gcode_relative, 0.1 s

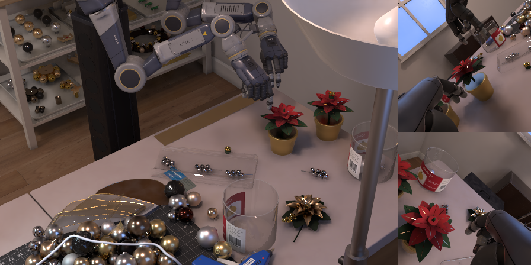R 519 1 191, 3 0 -100, 99 -12 3, 55, tips 15 -1 125, 15 94 126, 6 44 74, -10 40 66, -21 39 59. L 436 203 124, 28 -25 -93, -69 61 -38, 88, tips 15 5 124, 24 -98 126, 6 -98 126, -10 -40 66, -22 -39 59. Base. Camera 1375 -1289 1234, -51 61 -60, 78 62 -3

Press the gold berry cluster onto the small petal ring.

T1 G91 G1 X-12.0 Y-10.8 Z-8.0 A-0.1 B0.2 C2.3 S41.5
T1 M100 (thumb) 0.1 2.1 0.1
T1 M100 (index) 0.0 -3.2 0.1
T1 M100 (middle) 0.0 -0.3 0.9
